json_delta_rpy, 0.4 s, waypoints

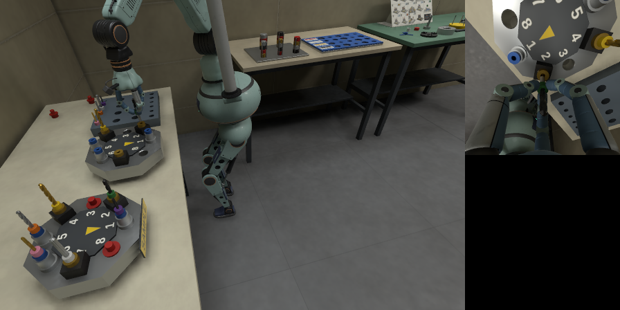R 258 389 1021, 0 1 -100, 61 -80 -1, 12, tips 0 -14 145, 12 8 146, -13 7 146. Base. Camera -39 1194 1437, -3 -77 -63, -100 8 -5

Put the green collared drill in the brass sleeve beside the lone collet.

{"arm": {"position": {"x": 1.9, "y": 0.4, "z": -9.8}, "rotation": {"roll": -0.3, "pitch": -0.6, "yaw": 0.0}, "grip": 0.00, "thumb": {"thumb_x": 0.0, "thumb_y": 17.1, "thumb_z": -9.9}, "index": {"index_x": -24.3, "index_y": -14.6, "index_z": -17.5}, "middle": {"middle_x": 24.9, "middle_y": -13.2, "middle_z": -17.0}}, "base": {"forward": -0.1, "left": 0.0, "turn_left": 0.0}}
